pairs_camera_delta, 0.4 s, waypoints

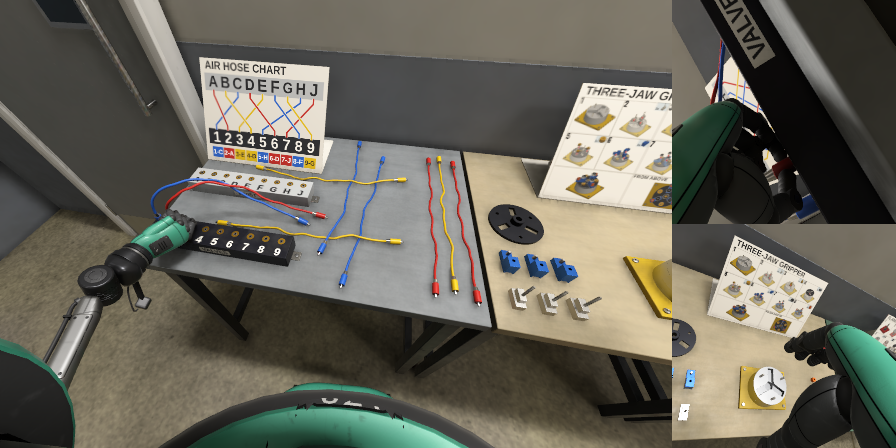R 522 -84 139, 0 62 79, 58 -64 50, 96, tips 15 -12 123, 21 106 124, 4 106 125, -13 107 122, -28 104 102. L -409 -14 646, -40 -56 72, -91 28 -30, 2, tips 19 -34 107, 18 -58 109, 7 -45 62, -10 -44 56, -22 -42 51. Base. Head 5 48. Camera 551, 0 -62 -78

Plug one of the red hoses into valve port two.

R: position x=+1 y=+1 z=+0 rotation rx=-0.2 ry=+0.0 rz=+0.0 | L: position x=+0 y=+1 z=+0 rotation rx=+0.1 ry=-0.5 rz=+0.4 grip=+5 thumb thumb_x=+0 thumb_y=+4 thumb_z=-1 index index_x=-1 index_y=-5 index_z=-1 middle middle_x=+0 middle_y=+0 middle_z=+0 ring ring_x=+0 ring_y=+0 ring_z=+0 little little_x=+0 little_y=+0 little_z=+0 | base forward=+0 left=+0 turn_left=+0.0 | head pan=+0.0 tilt=-0.1
